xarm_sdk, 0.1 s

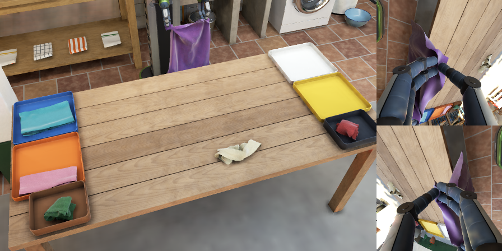R 491 -117 298, 42 0 -91, -88 25 -41, 0, tips 0 -9 146, 12 4 148, -12 4 147. L 493 112 298, 41 0 -91, 88 26 40, 0, tips 0 7 145, 12 -12 146, -12 -10 147. Base. Camera 2213 -543 1393, -64 20 -74, 31 95 0
right.set_servo_cartesian([491.4, -117.3, 298.0, -155.8, 6.1, -102.9])
right.set_gripper_position(0)
right.move_thumb(0.0, -8.8, 146.4)
right.move_index(11.5, 4.0, 148.1)
right.move_middle(-11.5, 4.0, 147.3)
left.set_servo_cartesian([492.8, 111.8, 297.6, 156.5, 6.1, 104.1])
left.set_gripper_position(2)
left.move_thumb(0.0, 6.6, 145.4)
left.move_index(11.5, -11.8, 145.9)
left.move_middle(-11.5, -9.6, 147.2)
base.move(0.0, 0.0, 0.0)

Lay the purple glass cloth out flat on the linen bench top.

right.set_servo_cartesian([508.5, -118.3, 262.1, -157.1, 5.7, -103.0])
right.move_thumb(0.0, 2.4, 141.7)
right.move_index(11.5, -5.2, 144.1)
right.move_middle(-11.5, -3.5, 144.0)
left.set_servo_cartesian([510.0, 112.9, 262.0, 158.2, 5.7, 104.3])
left.set_gripper_position(0)
left.move_thumb(0.0, -1.0, 142.0)
left.move_index(11.5, -8.2, 144.7)
left.move_middle(-11.5, -1.6, 144.2)
base.move(0.1, 0.1, 0.0)
